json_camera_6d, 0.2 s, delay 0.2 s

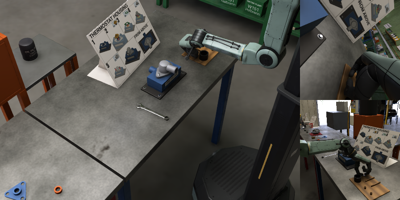R 222 -244 1981, 35 43 83, -61 -57 55, 0, tips 22 41 129, 25 68 130, 8 52 83, -13 49 74. Camera 1276, -1 -69 -72
{"arm": {"position": [0.222, -0.244, 1.981], "rotation": [-0.709, 0.703, -0.066, -0.613, -0.566, 0.551], "gripper": 0.000, "thumb": [0.022, 0.041, 0.129], "index": [0.025, 0.068, 0.130], "middle": [0.008, 0.052, 0.083], "ring": [-0.013, 0.049, 0.074]}}

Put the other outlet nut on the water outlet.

{"arm": {"position": [0.222, -0.247, 1.977], "rotation": [-0.708, 0.703, -0.066, -0.613, -0.566, 0.551], "gripper": 0.000, "thumb": [0.023, 0.045, 0.127], "index": [0.025, 0.065, 0.130], "middle": [0.008, 0.053, 0.081], "ring": [-0.013, 0.050, 0.072]}}
